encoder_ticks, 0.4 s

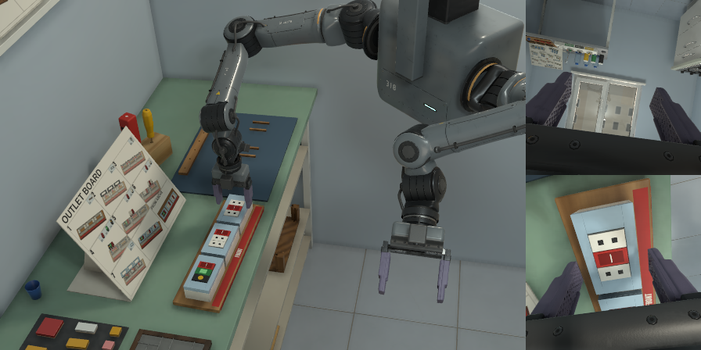R joints 71 57 -95 100 -71 -14 92, 435 -332 92, 0 0 -100, -62 78 0, 79. L joints 143 47 -147 129 -81 -39 -156, 512 431 420, 66 56 -50, -64 77 0, 94. Torso joints 602. Base. Camera 1185 1031 1403, -42 -66 -62, -82 57 -7
2858,2696,965,3182,1240,1893,3099,79,3674,2580,373,3516,1131,1606,275,94,602,0,0,2048

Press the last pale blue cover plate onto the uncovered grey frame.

2991,2698,876,3349,1202,1919,3270,92,3675,2580,373,3516,1131,1607,275,94,602,0,0,2048
